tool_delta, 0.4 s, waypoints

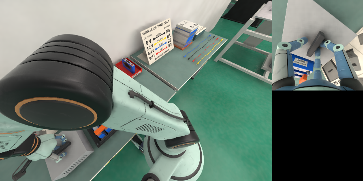R -373 536 10, 0 100 0, -69 0 73, 31, tips 0 -39 146, 13 7 147, -14 8 147. Base. Camera 650, 0 84 54, 100 0 0

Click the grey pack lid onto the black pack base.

R500500500500500500484t500509500i491495499m508495499 B500500500
